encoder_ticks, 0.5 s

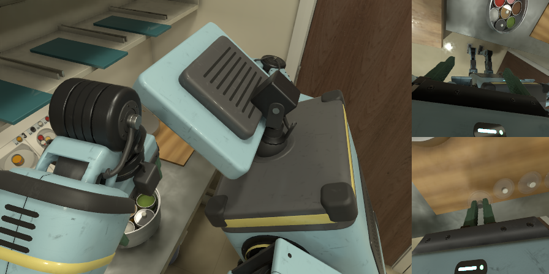R joints 129 75 -91 116 96 -96 47, 434 -382 942, 0 0 -100, -8 -100 0, 13. L joints 144 50 -53 116 -43 115 -93, 308 218 1206, 0 -21 -98, -2 -98 21, 110. Torso joints 365. Base. Camera 129 464 1582, 22 -75 -63, -95 -31 4
3518,2896,1015,3373,3138,955,2579,13,3683,2617,1445,3363,1556,3359,986,110,365,0,0,2048

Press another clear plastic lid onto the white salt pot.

3521,2866,1026,3384,3150,948,2620,7,3682,2617,1445,3363,1556,3359,985,110,365,0,0,2048
